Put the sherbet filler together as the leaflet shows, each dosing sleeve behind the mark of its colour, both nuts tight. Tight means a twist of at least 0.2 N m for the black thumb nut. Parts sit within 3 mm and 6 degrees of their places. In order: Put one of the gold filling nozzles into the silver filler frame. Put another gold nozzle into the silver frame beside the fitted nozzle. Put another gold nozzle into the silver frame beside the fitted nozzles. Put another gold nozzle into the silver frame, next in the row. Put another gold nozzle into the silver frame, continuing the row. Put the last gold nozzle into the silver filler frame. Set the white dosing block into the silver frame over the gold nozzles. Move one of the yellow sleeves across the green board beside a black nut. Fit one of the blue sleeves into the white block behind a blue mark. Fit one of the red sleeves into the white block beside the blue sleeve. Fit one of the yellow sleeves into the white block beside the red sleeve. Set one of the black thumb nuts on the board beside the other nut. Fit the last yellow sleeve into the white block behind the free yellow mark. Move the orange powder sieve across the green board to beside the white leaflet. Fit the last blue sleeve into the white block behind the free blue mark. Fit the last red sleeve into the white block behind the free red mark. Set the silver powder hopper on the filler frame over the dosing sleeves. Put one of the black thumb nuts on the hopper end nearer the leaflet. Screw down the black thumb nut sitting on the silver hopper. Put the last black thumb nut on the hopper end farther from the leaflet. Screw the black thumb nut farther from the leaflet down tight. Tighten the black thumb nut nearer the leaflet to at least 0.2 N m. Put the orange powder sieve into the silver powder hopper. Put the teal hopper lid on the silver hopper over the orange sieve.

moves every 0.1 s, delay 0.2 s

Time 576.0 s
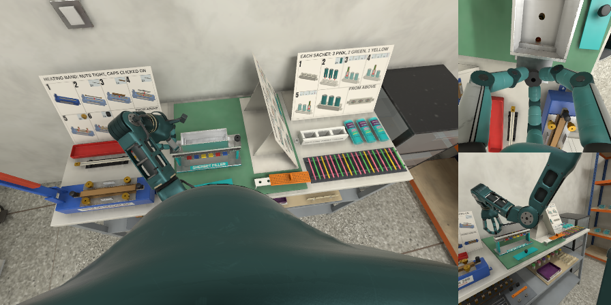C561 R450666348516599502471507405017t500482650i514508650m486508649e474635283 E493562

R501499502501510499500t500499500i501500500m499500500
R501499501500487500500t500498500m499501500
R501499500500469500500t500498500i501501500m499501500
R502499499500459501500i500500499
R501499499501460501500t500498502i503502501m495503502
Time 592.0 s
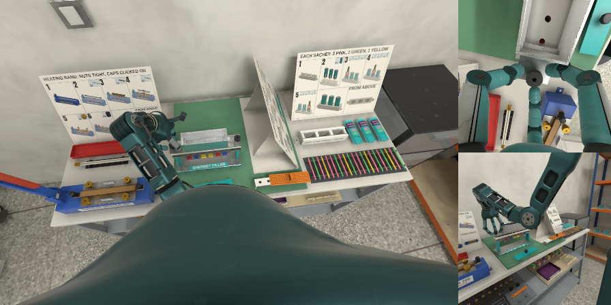C561 R449666348515599506490508401032t500476652i521512652m479512653e476637281 E493562

R499501502500535500500i496498500m504498500
R499501502500541499500t500502499i497498499m504498498
R500500501500536499500t500503498i496498498m505497497
R500499501500522500500t500499499i499499498m501499498
R501499500500502500500t500495500i503502500m497502500
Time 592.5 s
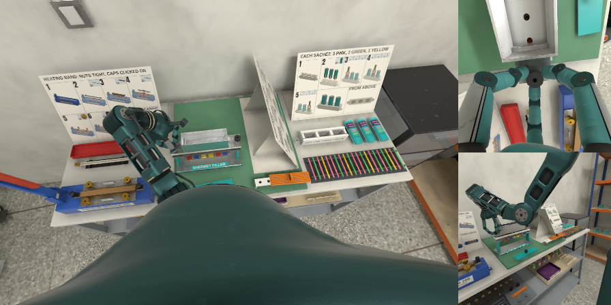C561 R450666349517599498446507416022t500481652i517510652m483510653e472633286 E493562

R501499499500479500500t500493501i505503501m494503501
R501499498500463500500i505503501m494503501
R501499498500457501500
R501499499501464501500t500505500i495497500m504498500
R500500500501480500500i495497500
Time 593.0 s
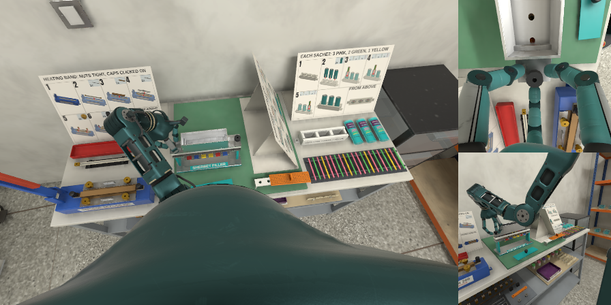C561 R450666348517599501467507406033t500475653i521512653m478512653e472633285 E493562

R500501501500500500500
R499502501499521500500t500505500i496498500m505497500
R500501501500536500500t500505498i493496497m507496497
R500500501500541499500t500511495i485491492m515491492
R500500501500536499500t500507497i491495495m509495495
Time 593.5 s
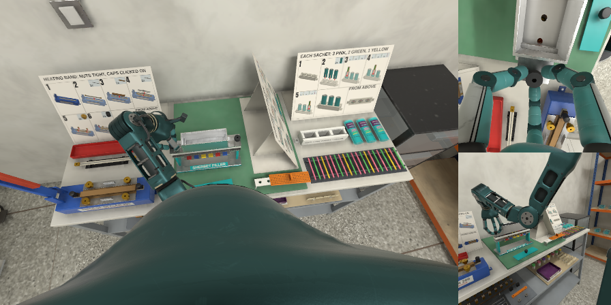C561 R450666349516599503473507404022t500481653i516510653m482510653e475636282 E493562

R500499501500521499500t500500501i499500500m501500500
R500498500500501500500t500497501i503501501m498501501
R500499500500479500500i503502501m497502501
R500499499500464500500t500496500i503502500m497502500
R501500498500458501500t500496500i503502500m497502500
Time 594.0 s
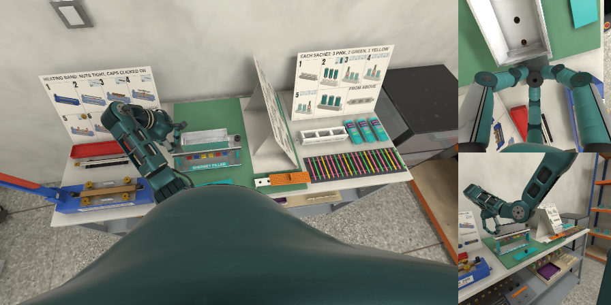C561 R450666349517599497442507419023t500480653i517510653m482510653e470630288 E493562

R501500499501463501500t500502499i497498499m503498499
R501500500501480501500t500511496i488493495m512493495
R500500500500500500500t500505500i496498500m504497500
R499501501499521500500t500506498i492495496m509495496
R499501501499536500500t500513493i482489488m520489488
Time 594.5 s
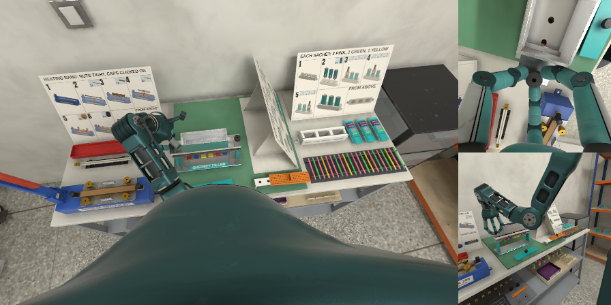C561 R450666349515599506491508401020t500482652i515509652m483510652e477637280 E493562

R499502501500542499500t500519489i475486482m526485482
R500501501500536499500t500511494i485491491m515491491
R500500501500522499500t500501500i498499500m502499500
R500499501500502500500t500498501i502501501m498501501
R500499501500480500500t500498501i502501501m497501501
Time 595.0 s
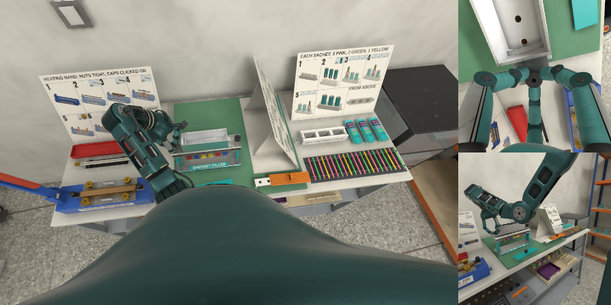C561 R450666348516599496439507421018t500482651i514508651m484509651e470631287 E493562

R500500500500464500500t500497500i502501500m497502500
R501500499501458500500t500497500i502501500m497502500
R501500499501463501500t500503500i499500500m504498500
R501500500501480501500t500509497i489494495m511494496
R500500501500500500500t500501500i499499500m501500500
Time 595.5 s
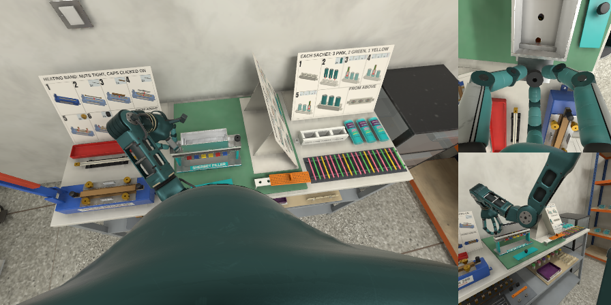C561 R450666348516599504481507402027t500478652i518510653m481511652e474635283 E493562

R500501501499521500500t500502499i497498499m505497498
R500500501499535500500t500511495i487493493m516491492
R500500501500542499500t500518492i480488488m523487487
R500500501500536499500t500516492m520488488
R500500500500521499500
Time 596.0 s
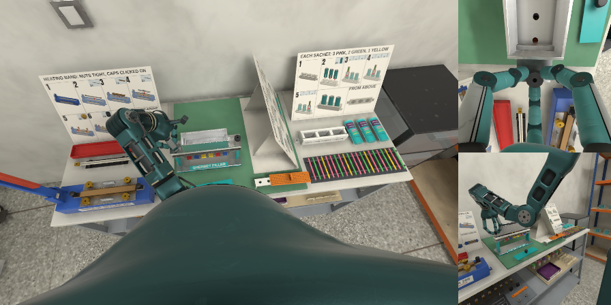C561 R450666349516599500459507409019t500482652i515509652m484509652e474634284 E493562

Rt500513493i482489489m517490490
Rt500511495i484491491m515491492
Ri485491491m514492492
Rt500507497i491495495m509495495
R501499500500500500500t500501499i498499499m502499499
R500499500500494500500t500499500i501500500m499500500
R500499499500479500500t500499500i501501500
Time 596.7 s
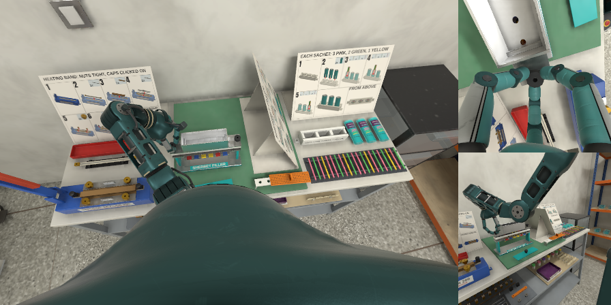C561 R450666349517599496437507423019t500483652i515509652m484509652e469630289 E493562

R500499498500465501500t500498500i501501500m499501500
R501499498500458501500t500498500i502501500m498501500
R501499499501463501500t500505498i494496497m506496497
R501500500501479500500t500514494i483490491m517490491
R500500500500500500500t500523488i472484482m528484482
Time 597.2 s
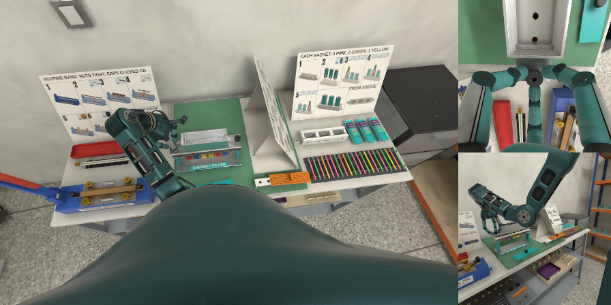C561 R450666348516599502473506404024t500480652i518510652m482510652e474635283 E493562

R500500501500521500500t500523488i474485482m528484481
R499500501500536500500t500518491i479488487m523487486
R499500501500542499500t500519490i477487485m525485484
R499500501500536499500t500512494i486492492m516491491
R499500501500522499500t500502499i497498499m503498499
